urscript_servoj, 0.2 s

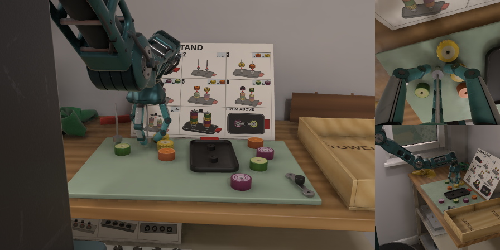R joints 10 42 56 33 -76 123, 640 -38 39, -1 0 -100, -70 -71 0, 32, tips 0 -24 152, 21 12 152, -21 12 152. Torso joints 702. Camera -232 -166 331, 96 3 -28, 3 -100 0
servoj([0.1703, 0.7376, 0.9776, 0.5741, -1.3185, 2.1516])
rq_move(201)
set_thumb([0.000, -0.024, 0.152])
set_index([0.021, 0.012, 0.152])
set_middle([-0.021, 0.012, 0.152])
set_torso([0.702])

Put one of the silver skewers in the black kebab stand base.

servoj([0.1705, 0.7363, 0.9764, 0.5745, -1.3154, 2.1494])
rq_move(203)
set_thumb([0.000, -0.023, 0.152])
set_index([0.019, 0.011, 0.152])
set_middle([-0.019, 0.011, 0.152])
